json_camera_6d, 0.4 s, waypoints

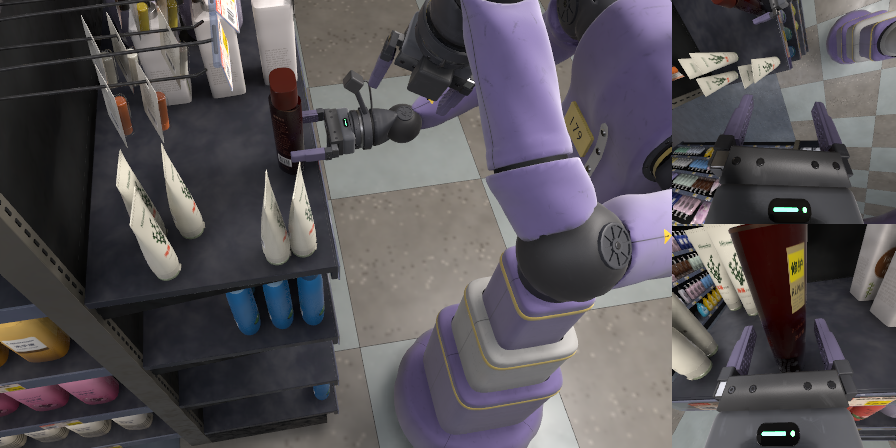R -66 -140 941, -99 14 -9, -17 -84 52, 68. L 80 -142 614, -23 28 93, 93 35 12, 68. Camera 1863, 0 -52 -85
{"right": {"position": [-0.066, -0.140, 0.941], "rotation": [0.003, -0.524, -0.852, -0.170, -0.839, 0.516], "gripper": 0.068}, "left": {"position": [0.080, -0.142, 0.614], "rotation": [0.292, -0.893, 0.342, 0.929, 0.350, 0.121], "gripper": 0.068}}

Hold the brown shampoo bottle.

{"right": {"position": [-0.088, -0.139, 0.941], "rotation": [-0.001, -0.524, -0.852, -0.171, -0.839, 0.517], "gripper": 0.068}, "left": {"position": [0.081, -0.142, 0.614], "rotation": [0.292, -0.893, 0.342, 0.929, 0.350, 0.120], "gripper": 0.068}}
